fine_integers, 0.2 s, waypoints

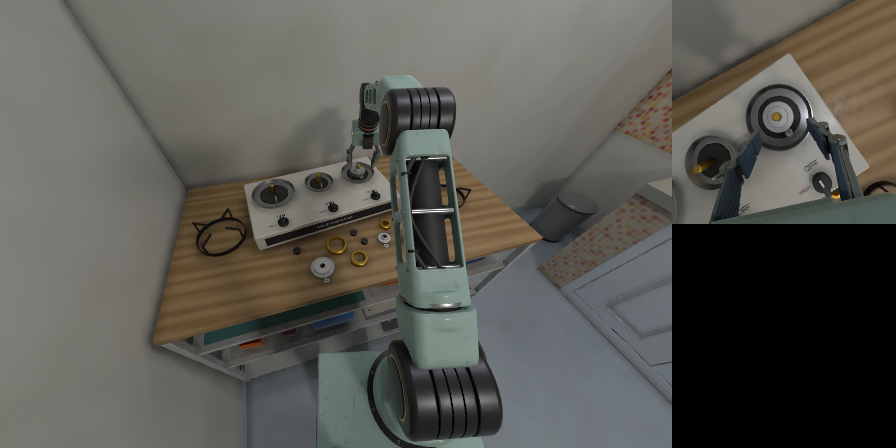R 750 7 1010, 29 0 -96, 1 -100 1, 78. Camera -2 132 1513, 66 -2 -75, -3 -100 0
75008,662,101028,31014,251,4560,7811

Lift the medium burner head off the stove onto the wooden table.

77536,1330,100099,30973,356,4861,7812
